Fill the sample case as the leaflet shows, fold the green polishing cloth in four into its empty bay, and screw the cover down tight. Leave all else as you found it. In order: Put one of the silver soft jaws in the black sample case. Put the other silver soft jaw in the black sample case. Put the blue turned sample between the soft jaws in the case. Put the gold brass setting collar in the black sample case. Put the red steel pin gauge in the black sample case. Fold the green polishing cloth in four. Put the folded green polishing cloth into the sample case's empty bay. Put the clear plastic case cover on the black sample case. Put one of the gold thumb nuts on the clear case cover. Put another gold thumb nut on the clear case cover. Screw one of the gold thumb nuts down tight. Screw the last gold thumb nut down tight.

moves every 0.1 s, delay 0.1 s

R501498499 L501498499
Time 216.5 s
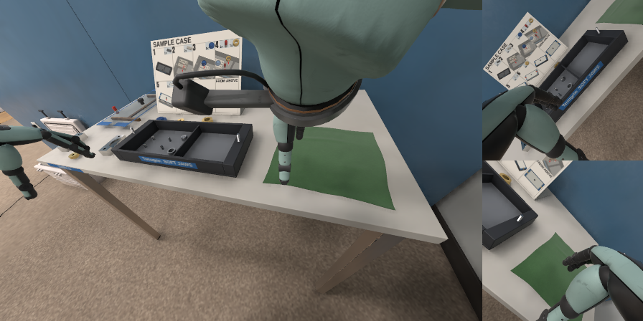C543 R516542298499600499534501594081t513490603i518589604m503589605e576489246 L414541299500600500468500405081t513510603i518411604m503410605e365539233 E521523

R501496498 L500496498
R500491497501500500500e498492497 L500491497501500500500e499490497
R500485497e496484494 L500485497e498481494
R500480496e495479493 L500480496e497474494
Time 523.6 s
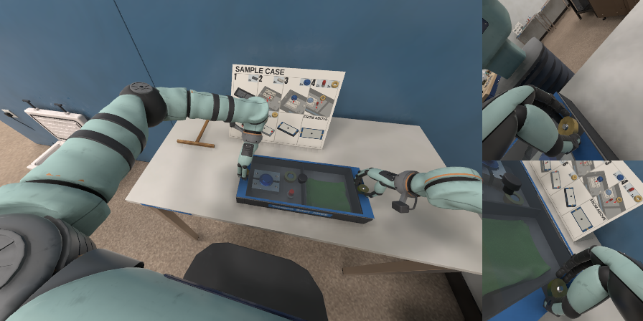C554 R598620312500600498476502597032t513517604i518562605m503562605e634534236 L501618330500600500522500598027t513479604i518440605m503439605e447550327 E514549

Ri500496500m500496500 Lt500501500i500499500m500505500
Ri500496500m500496500 Lt501493499i500506499m500503499
Ri500496500m500501500 Lt502480495i500515496m500506497
Ri500498500m500501500 Lt503469489i499522493m501510496
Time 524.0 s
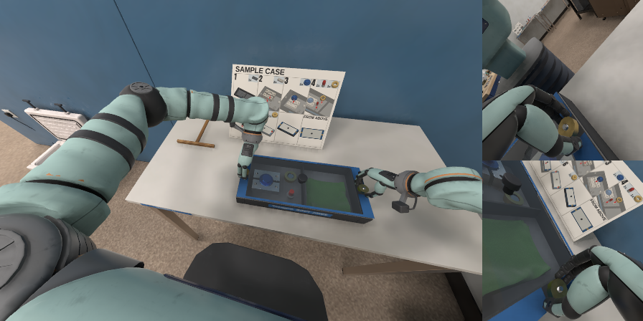C554 R598620312500600498476502597029t513517604i518557605m503559605e634534236 L501618330500600500522500597028t513482604i518440606m503441606e447550327 E514549

Rt501512498i500494498m500496499 Lt503469486i499522491m501512495
Rt502525493i499486495m501491497 Lt502469487i499523491m501513495
Rt503532488i499480492m501488496 Lt501471487m501514495
Rt502523492i499485495m500491497 Li496520492
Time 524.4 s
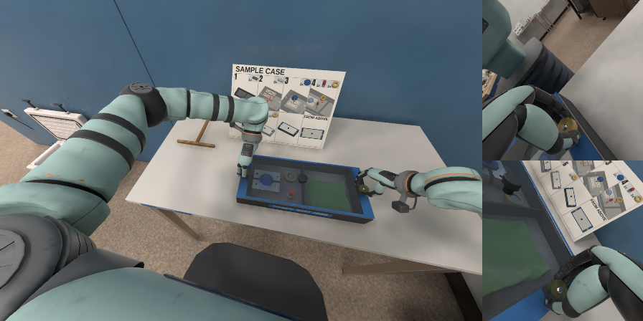C554 R598620312500600498476502597022t513521604i518555605m503558605e634534235 L501618330500600500522500598019t515475604i521446605m503442605e447550326 E514549

Rt502521493 Li493513494m501516494
Rt498522492i500484494m500489496
Rt498524490i500483493m501488496 Lt500472487i497515493m501520492
Rt499522489i500488494 Lt498482491i499513494m500515495
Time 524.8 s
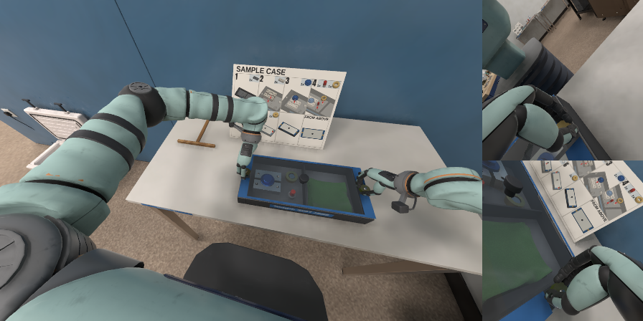C554 R598620312500600498476502597010t517529602i517547603m503556605e635534235 L501618330500600499522501598001t518463600i517455602m503443605e448550326 E514549

Rt499515492i500492496 Li500513494
Rt499517492i500488495m500487496 Li501514494m501512495
Rt499517492i499487495 Lt498486492i502515493m501512495
Rt499516493i500487495 Lt497487493i499516493
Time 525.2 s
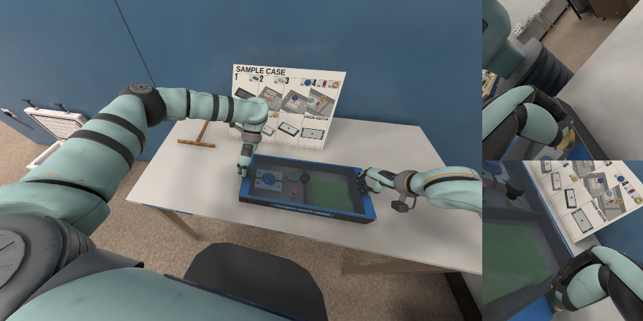C554 R598619312500600498476502597000t518537599i516544602m503553604e635534236 L501618330500600499522501597000t519458598i518454603m503447605e448550327 E514549

R503499497t498506498i502492497m501493497 L502497500t496495498i498510496m500508497
Rt496493503i500502500m501499499 Lt494508504i501500500m500502499
Rt495479505i499512502m500509501 L502497500t494523506i501488502m500492501
Rt495473505i499519502m500515501 L502497500t494529506i501482501m500488500
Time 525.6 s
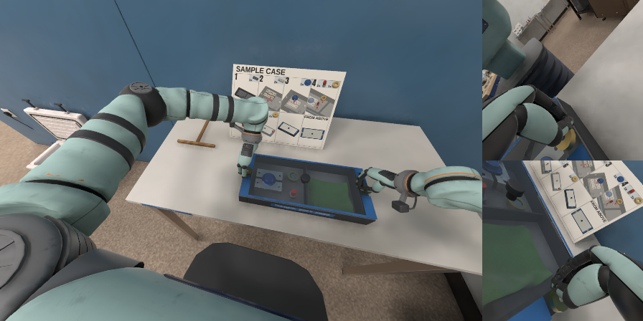C554 R598619312500600498476502597000t518539600i519547604m503552605e635534235 L501618330500600499522501597000t519458599i516453604m503448605e448550326 E514549

Rt494467503i499519501m500515500 Lt493537505i501482501m500482500
Rt494470500 Lt491538503i501488500m500489500
Rt498488500 Lt493524498
Rt500501500m500501500 Lt499503499
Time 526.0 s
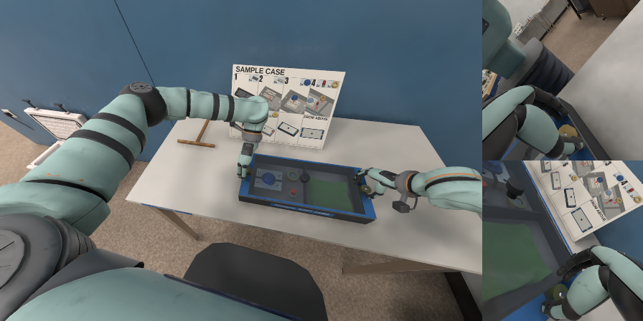C554 R598620312500600498476502597046t512508604i518566605m503567605e634534236 L502618330500600500522500598045t513490605i517434606m503432605e447550327 E514549

Rt501506501 Lt501493500
Lt502491501
hold
hold
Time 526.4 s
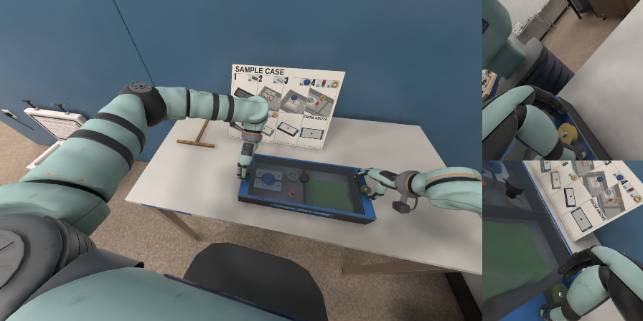C554 R598619312500600498476502597047t512509605i518568605m503569605e634534235 L501618330500600500522500598048t512493604i518432605m503431605e447550327 E514549

Rt500501500
hold
hold
hold
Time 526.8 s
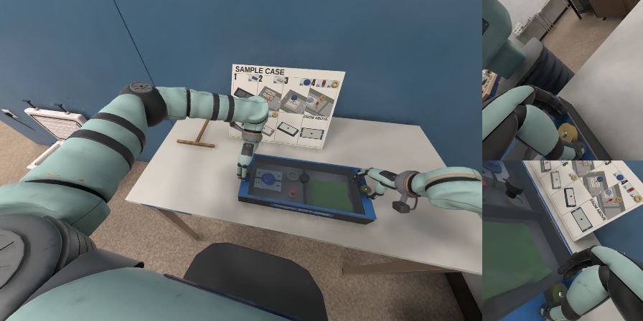C554 R598620312500600498476502597046t513510605i518568605m503569605e634534235 L501618330500600500522500598046t512490604i518432605m503431605e447550326 E514549

R501499499 L500500500
R503500499t500502500i500498500m500498500 L503501501t500498500i500502500m500502500
R503500499t500505500i500496500 L503501501t500495500i500503500
R503499499t500502500i500499500 L502501500t500498500i500501500
Rt500506499i500496500m500498500 Lt500494500i500504500m500502500
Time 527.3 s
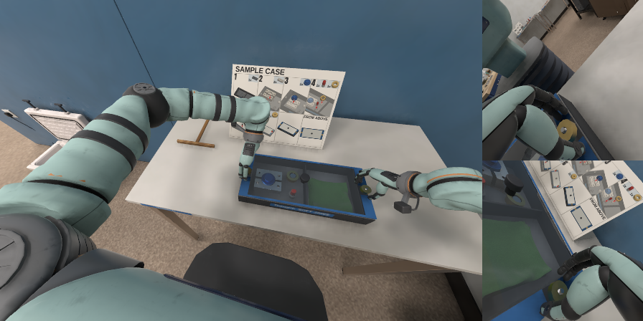C554 R599620312500600498476502597043t513511605i518567605m503567605e634534235 L503619331500600499522501598043t513489604i518433605m503433605e449551326 E514549

Rt500499500i500501500m500499500 Lt500501500i500499500m501500500
Rm500501500 Li500499500
Rm500501500 Lm500499500
Rt500499500i500500501m500499500 L499498500t500501500i500501500m500501500
R499499499i500499500m500499500 L500498501i500501500
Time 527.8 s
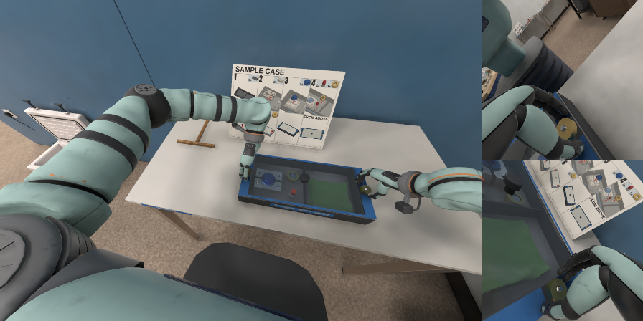C554 R600620312500600498476502597042t513512605i518566605m504567605e634534235 L503619331500600500522500598042t512488604i518433605m504433605e449551326 E514549

R499500498i500499500 L500497502t500499500m500501500
L500497501
hold
hold
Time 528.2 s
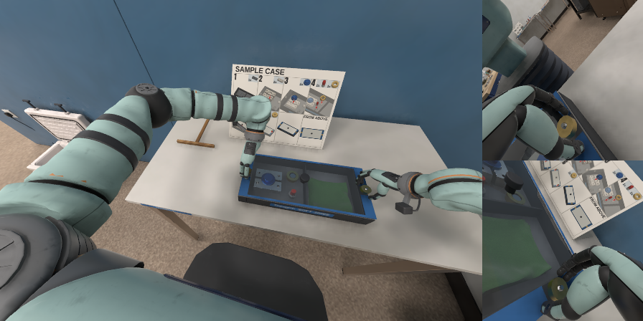C554 R600620312500600498476502597041t513512605i518565605m504566605e634534234 L503618332500600500522500597041t513487604i518434605m504434605e450551326 E514549

Rt500502500i500499500m500498500 Lt500498500i500502500m500502500
Rt500505500i500496500 Lt500495500i500504500
Rt500502500i500498500 Lt500498500i500502500
Rt500505500i500495500m500495500 Lt500496500i500505500m500505500
Rt500504500i500495500 Lt500496500i500505500
Rt500505500i500495500m500495500 Li500505500m500505500
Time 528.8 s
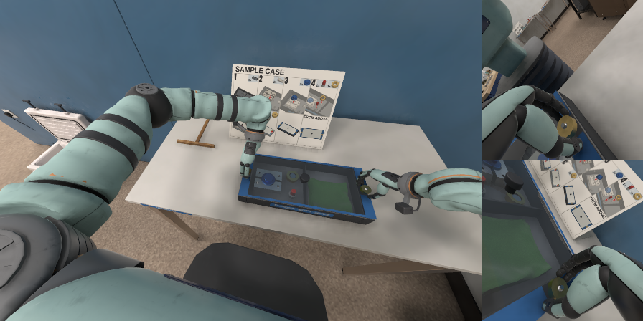C554 R600620311500600498476502597035t513516605i518562605m504563605e634534234 L504618332500600500522500598034t513484604i518438605m504437605e450551326 E514549

Rt500504500i500495500m500495500 Lt500496500i500500499m500499500
Rt500505500i500495500m500495500 Lt500496500i500499500m500499500
Rt500505500i500499500m500501500 Lt500496500
Rt500505499i500497499m500498499 Lt500496500
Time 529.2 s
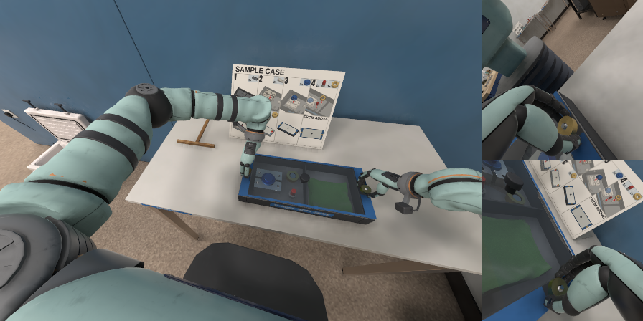C554 R600620312500600498476502597025t513520605i518557606m504558606e634534235 L504618332500600500522500598028t513480604i518439605m504438606e450551326 E514549

Rt501512496i500492497m500496498 Lt500496500
Rt502519494i500487496m500492498 Lt500501500i500502500
Rt502520494i499487496m500492498 Lt500494498i500506499m500503499
Ri499487496 Lt501490497i500509498m500505499
Lt501487497i500509498
Lt501487497i499509498m500505499
Lt500487496i499509498m500506498
Lt500486496i499510498
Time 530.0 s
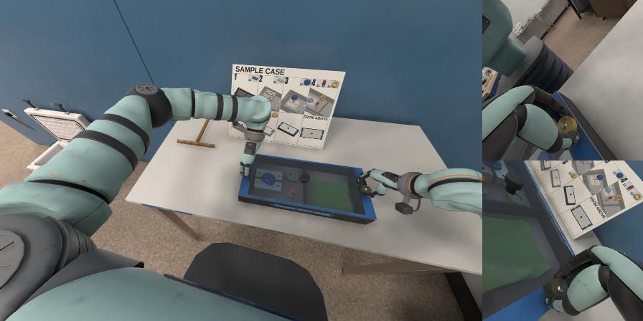C554 R600620311500600498476502597022t513522604i518555605m503558605e634534234 L504618332500600500522500598022t514475604i518441605m503439605e450551326 E514549

hold
R499498499500501500500 Lt500485495m500506498
R499498499500504500500 L499499499500504500500i499510497
R499498499500507500500 L500499499500508500500i499511497m501507498
R499498499500509500500 L500498499501509500500t500484495
R500498499500509500500 L500498500501509500500t500483494i500512497
